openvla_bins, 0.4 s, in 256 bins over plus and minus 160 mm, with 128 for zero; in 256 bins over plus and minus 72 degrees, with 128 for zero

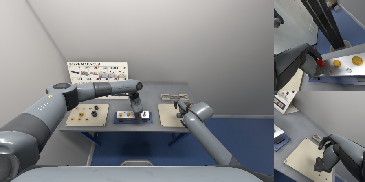R 270 135 665, 0 63 78, -1 -78 63, 16, tips 17 24 107, 26 69 109, 6 44 75, -13 40 66. L -8 162 726, 1 62 79, -41 -72 57, 26, tips 18 -25 123, 25 -68 125, 6 -69 124, -14 -43 57. Base. Head 0 52. Camera 752, 0 -62 -78

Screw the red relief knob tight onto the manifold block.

128 128 128 128 128 128 43 128 128 128 128 128 128 128 128 128 128 128 128 128 128 129 128 182 196 31 128 128 128 128 128 128 128 128 128 128 128 128 128 128 128 128 128
